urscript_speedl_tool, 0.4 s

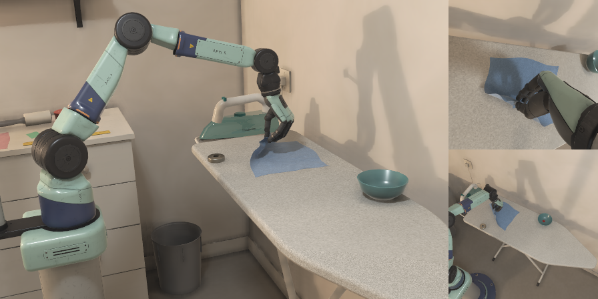R 123 488 1546, -40 91 13, 86 42 -28, 0, tips 16 32 124, 22 46 124, 4 47 126, -12 47 122, -28 48 109. Camera 1418, -2 32 95, 100 5 0

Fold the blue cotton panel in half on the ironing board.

speedl(in_tool([0.001, 0.010, -0.002, 0.00, 0.00, 0.00]), a=5)
rq_move(255)
set_thumb([0.000, 0.000, 0.000])
set_index([0.000, 0.000, 0.000])
set_middle([0.000, 0.000, 0.000])
set_ring([0.000, 0.000, 0.000])
set_little([0.000, 0.000, 0.000])
